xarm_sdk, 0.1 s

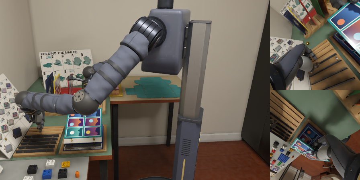R 402 140 120, -43 85 -29, 17 -24 -96, 0, tips 16 39 125, 24 54 125, 6 54 126, -10 43 56, -22 42 51. L 562 290 64, 0 0 -100, -44 90 0, 3, tips 15 -34 124, 16 -59 125, 6 -44 74, -10 -40 66, -21 -40 59. Base. Camera -174 1056 631, 30 -89 -35, -94 -33 2
right.set_servo_cartesian([402.2, 139.6, 119.6, -107.1, -2.1, 27.6])
right.set_gripper_position(2)
right.move_thumb(15.6, 38.6, 124.7)
right.move_index(23.8, 54.2, 125.0)
right.move_middle(6.5, 53.5, 125.6)
right.move_ring(-10.0, 43.0, 56.1)
right.move_little(-21.8, 41.8, 50.6)
left.set_servo_cartesian([561.5, 290.2, 64.3, -179.9, 0.2, -154.1])
left.set_gripper_position(27)
left.move_thumb(14.8, -33.7, 124.1)
left.move_index(15.7, -59.5, 125.0)
left.move_middle(6.3, -44.0, 74.0)
left.move_ring(-9.7, -39.8, 65.8)
left.move_little(-21.1, -39.5, 59.4)
base.move(0.0, 0.0, 0.0)

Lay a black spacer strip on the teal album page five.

right.set_servo_cartesian([403.1, 137.7, 110.3, -109.8, -2.0, 27.7])
right.set_gripper_position(0)
right.move_thumb(15.8, 54.0, 119.5)
right.move_index(21.7, 47.2, 122.3)
right.move_middle(6.0, 46.0, 121.7)
right.move_ring(-10.1, 43.3, 56.0)
right.move_little(-21.4, 41.8, 50.5)
left.set_servo_cartesian([561.5, 290.2, 45.8, -179.9, 0.1, -154.1])
left.set_gripper_position(25)
left.move_thumb(14.9, -33.9, 123.9)
left.move_index(15.0, -59.8, 124.9)
left.move_middle(6.3, -43.9, 74.0)
left.move_little(-20.9, -39.5, 59.5)
